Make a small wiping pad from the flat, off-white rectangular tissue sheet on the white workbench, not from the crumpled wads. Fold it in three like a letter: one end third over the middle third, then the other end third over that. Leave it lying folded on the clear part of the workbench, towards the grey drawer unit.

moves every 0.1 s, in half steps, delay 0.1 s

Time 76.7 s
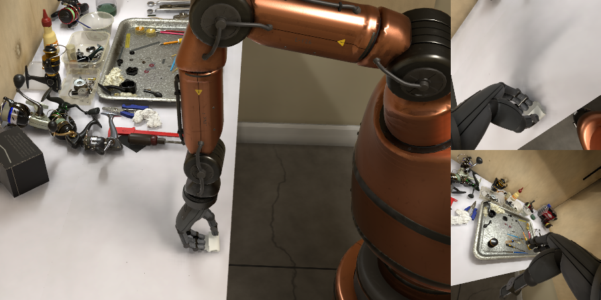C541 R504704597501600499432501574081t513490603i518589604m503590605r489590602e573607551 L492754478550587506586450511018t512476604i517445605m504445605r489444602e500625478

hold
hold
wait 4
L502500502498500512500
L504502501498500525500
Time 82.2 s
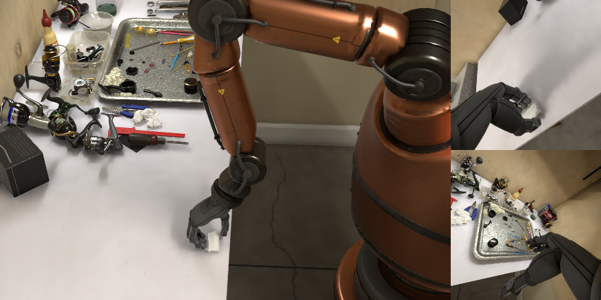C541 R504704597501600499432501574081t513490603i518589604m503590605r489590602e573607551 L495755479520598502597480512030t513482604i518439605m504440605r489439602e499630487

L502500502
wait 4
L500500500
L500502500
hold
hold
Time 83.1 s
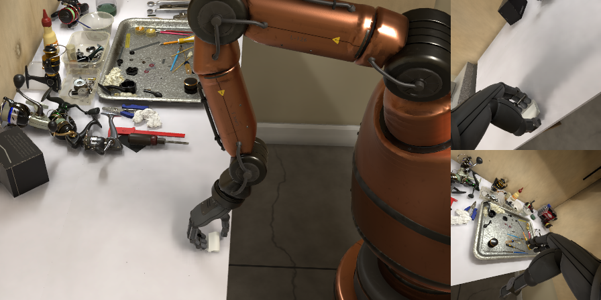C541 R504704597501600499432501574081t513490603i518589604m503590605r489590602e573607551 L495755479520598502597480512029t513482604i517439605m504440605r489439602e499630487

Lm500499500
hold
Li500500501
Lm499499501
hold
L502502500
Li501499500
Lm501500500
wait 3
L498500500502500488500i500499500
L498498498503500479500
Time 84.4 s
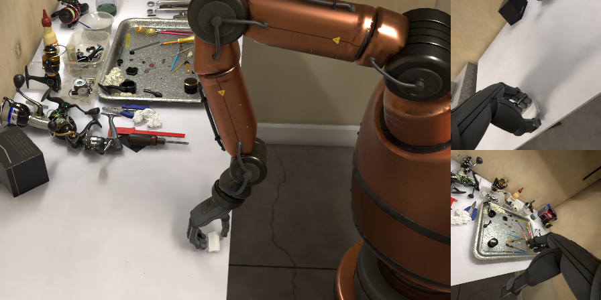C541 R504704597501600499432501574081t513490603i518589604m503590605r489590602e573607551 L495755479520598502597480512030t513482604i518440605m504440605r489439602e499630487

L498500498502500486500
L500500500
hold
Li499498500
Lt501495501m499499500
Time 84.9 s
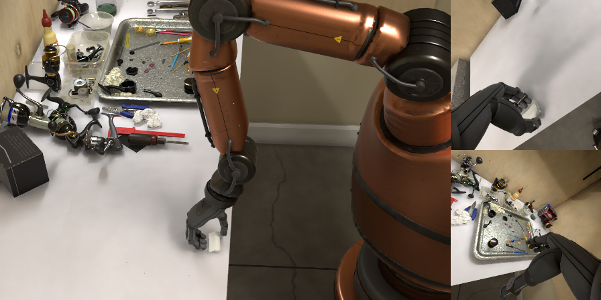C541 R504704597501600499432501574081t513490603i518589604m503590605r489590602e573607551 L495755479528596504595471512030t513482604i518440605m504440605r489439602e499628485

Lt501487501
hold
Li500499501
hold
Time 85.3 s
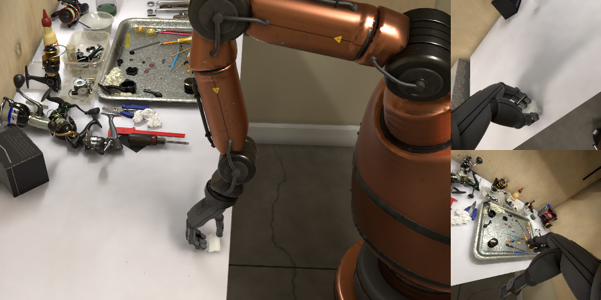C541 R504704597501600499432501574081t513490603i518589604m503590605r489590602e573607551 L495755479529596504595471512019t513471605i517439605m503439605r489439602e499628485

hold
hold
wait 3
L504504499498500512500
L506508501496500527500
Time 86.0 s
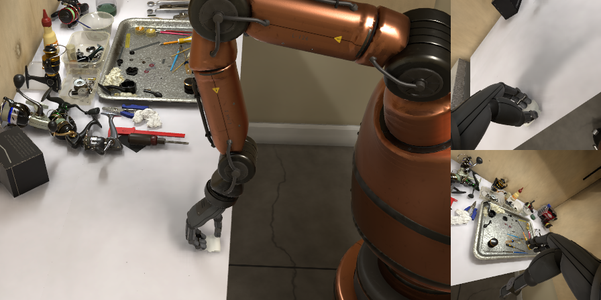C541 R504704597501600499432501574081t513490603i518589604m503590605r489590602e573607551 L495755479527596504595472512017t514469605i517440606m503439605r489439602e499628485

L508508501497500533500
L508508501497500531500
L506506499497500521500
hold
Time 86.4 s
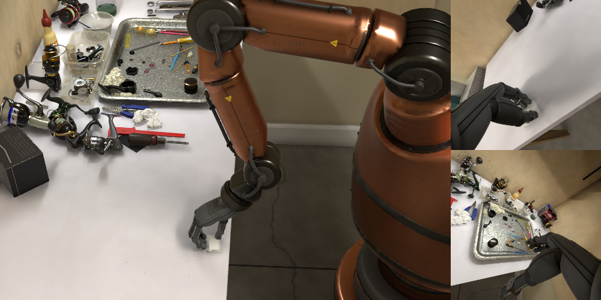C541 R504704597501600499432501574081t513490603i518589604m503590605r489590602e573607551 L495756479505600501599495512017t514469605i517440606m503439605r489439602e499635489

hold
hold
L500494500501500496500
L500484500500500490500
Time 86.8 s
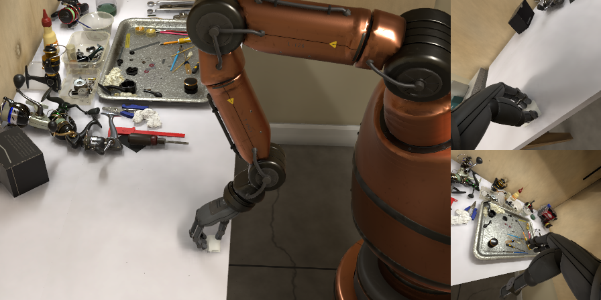C541 R504704597501600499432501574081t513490603i518589604m503590605r489590602e573607551 L495756479504600501599496512017t514469605i517440606m503439605r489439602e499637490

L504478497502500486500
L508476499506500485500
L516482498507498483500
L518490499508498485500
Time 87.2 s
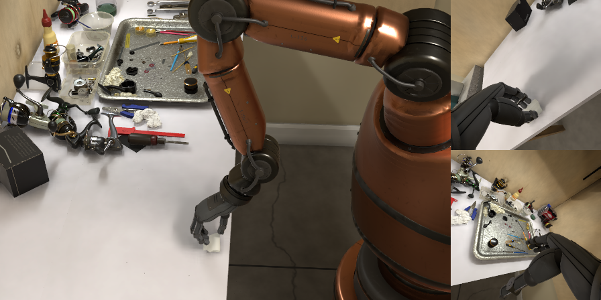C541 R504704597501600499432501574081t513490603i518589604m503590605r489590602e573607551 L497752479514599504598486512018t514469605i517439606m503439605r489439602e499630487

hold
hold
hold
hold
L500500500
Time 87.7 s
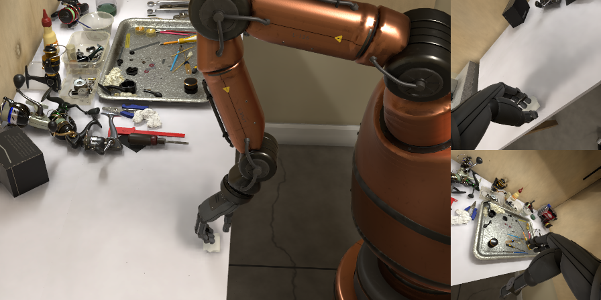C541 R504704597501600499432501574081t513490603i518589604m503590605r489590602e573607551 L499751479519598506597480512018t514469605i517439606m503439605r489439602e500627484

L502502500
hold
L500502500
L500502500
hold
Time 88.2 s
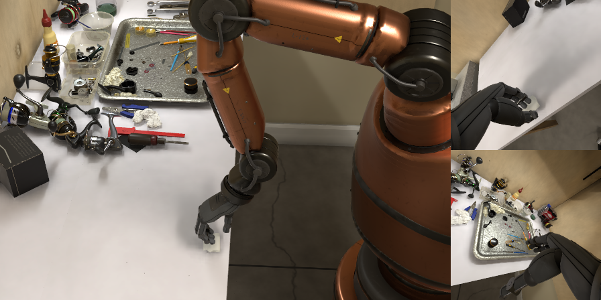C541 R504704597501600499432501574081t513490603i518589604m503590605r489590602e573607551 L499752479519598506597480512018t514469605i517439606m503439605r489439602e500627484

hold
L508500499504500497500
L514500500505500495500
L514502500505500493500
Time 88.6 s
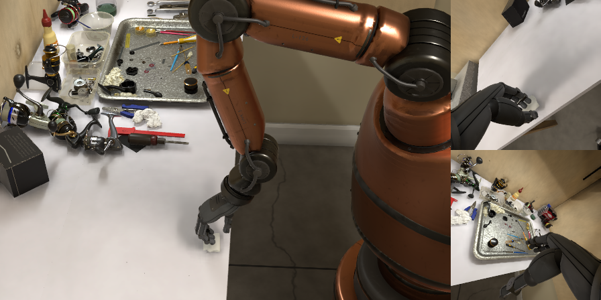C541 R504704597501600499432501574081t513490603i518589604m503590605r489590602e573607551 L500752479520598507597479512018t514469605i517439606m503439605r489439602e499628483

L512504500
L506508499502498498500
L502510500
L500510500
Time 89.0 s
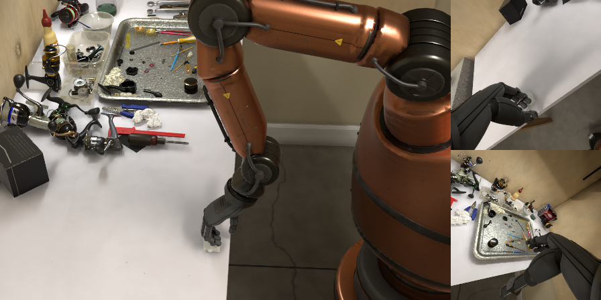C541 R504704597501600499432501574081t513490603i518589604m503590605r489590602e573607551 L502753480523597510596476512018t514469605i517439606m503439605r489439602e499628481

L500508500
L500504500
hold
L500500500
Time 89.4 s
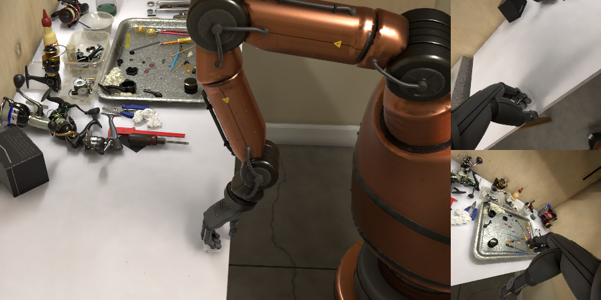C541 R504704597501600499432501574081t513490603i518589604m503590605r489590602e573607551 L502755479523597510596476512018t514469605i517439606m503439605r489439602e499630481

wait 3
L502500500
L502502500
hold
L500502500
hold
L502502500
hold
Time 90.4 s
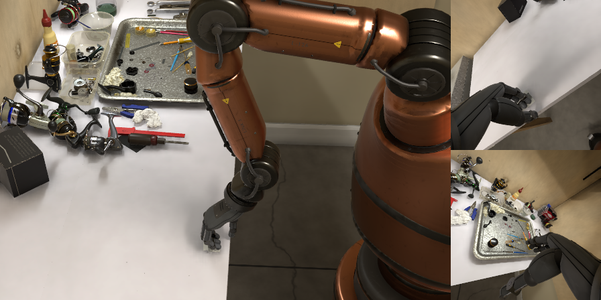C541 R504704597501600499432501574081t513490603i518589604m503590605r489590602e573607551 L502755479523597510596476512018t514469605i517439606m503439605r489439602e499631481

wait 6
L500502500
L498502500
L494500501
L490500500t500499499
L488502500
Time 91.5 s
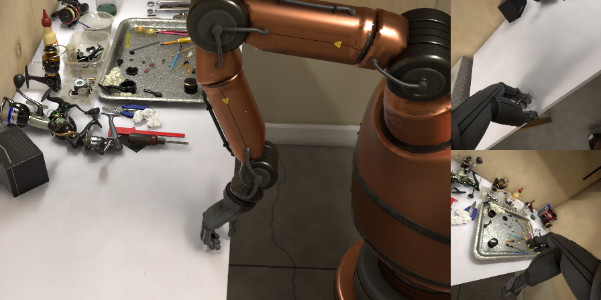C541 R504704597501600499432501574081t513490603i518589604m503590605r489590602e573607551 L501755479523597510596476512017t514469605i517440606m503439605r489439602e499630481

L488502500
L486502500
L486502500
L488502500
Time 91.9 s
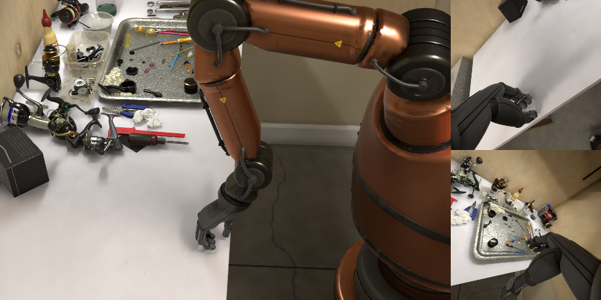C541 R504704597501600499432501574081t513490603i518589604m503590605r489590602e573607551 L499755479523597510596476512015t514468604i517441606m503440605r489439602e499630481

Lm500499500
hold
hold
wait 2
L496500501
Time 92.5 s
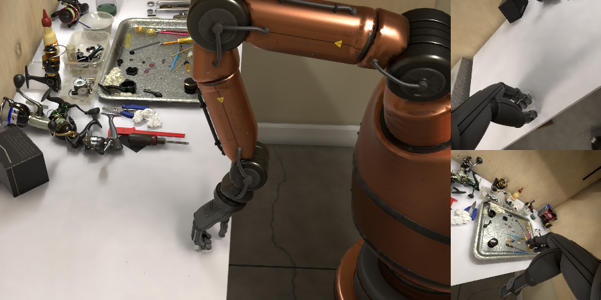C541 R504704597501600499432501574081t513490603i518589604m503590605r489590602e573607551 L497755479523597510596476512015t514468604i517441606m503440605r489439602e499630481

L492500499
L488500500
L484500498
L476502500
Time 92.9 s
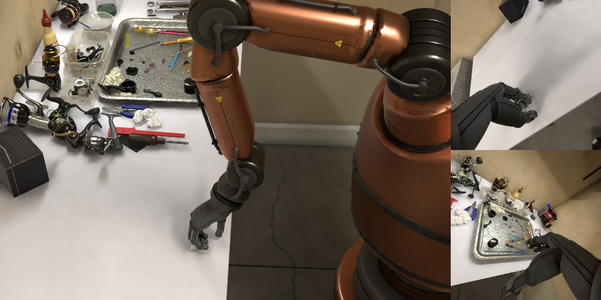C541 R504704597501600499432501574081t513490603i518589604m503590605r489590602e573607551 L495755479523597510596476512016t514468604i517440606m503439605r489439602e499629481

L472504500
L467504499
L465504499
L464506500
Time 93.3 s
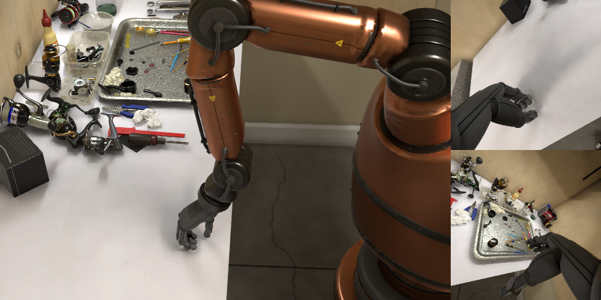C541 R504704597501600499432501574081t513490603i518589604m503590605r489590602e573607551 L489755479523597510596476512014t514468604i517442605m503440604r489439602e499629480

L464506500
L463506498
L463506498
L464506500
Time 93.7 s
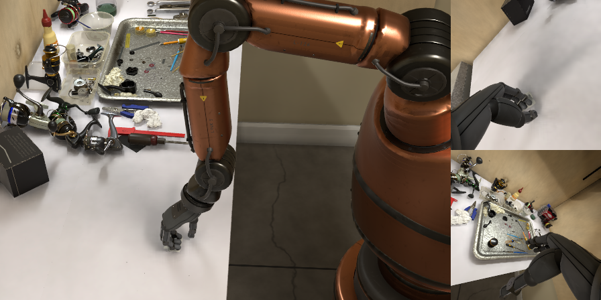C541 R504704597501600499432501574081t513490603i518589604m503590605r489590602e573607551 L481756479523597510596476512013t514468604i517444605m503441604r489440602e499629480

L464508500
L464508500
L463506498
L463506498
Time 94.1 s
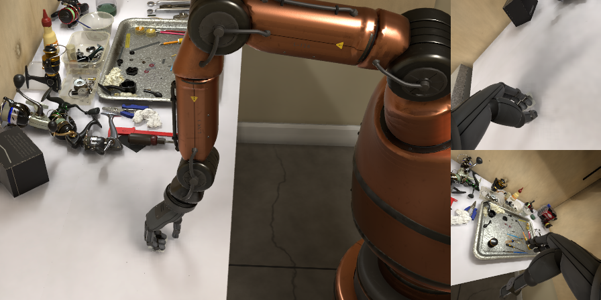C541 R504704597500600499432501574081t513490603i518589604m503590605r489590602e573607551 L473756479523597510596476512012t514468604i517444605m503442604r489440602e499630479

L463508498
L464508500
L465506499
L469506499
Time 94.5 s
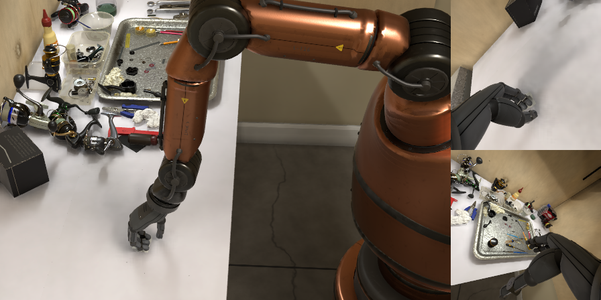C541 R504704597500600499432501574081t513490603i518589604m503590605r489590602e573607551 L465756479523597510596476512012t514468604i517445605m503442604r489440602e498631477

L473506498
L482506499
L490506500
hold
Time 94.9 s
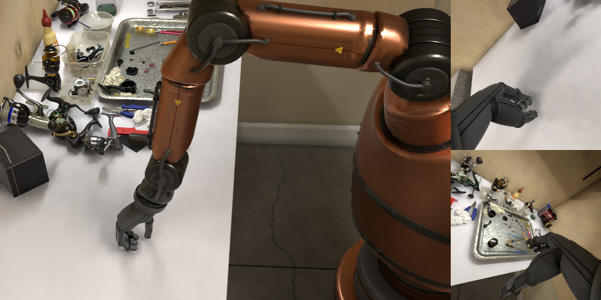C541 R504704597501600499432501574081t513490603i518589604m503590605r489590602e573607551 L460756479523597510596476512013t514468604i517444605m503442604r489440602e498633477

hold
hold
L502492500t499515500m500497501r500498500
L502484500i501492501m500496502
L502480500498502500500i501496500
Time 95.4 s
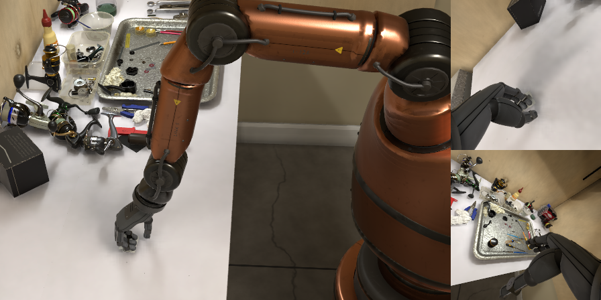C541 R504704597501600499432501574081t513490603i518589604m503590605r489590602e573607551 L459755479523597510596476512017t514470604i517441606m503440605r489439602e498632476

L500478500498502502500i500499499m500499500
L492480501497500507500
L486484500497500509500i500501500
L482492499497500509500
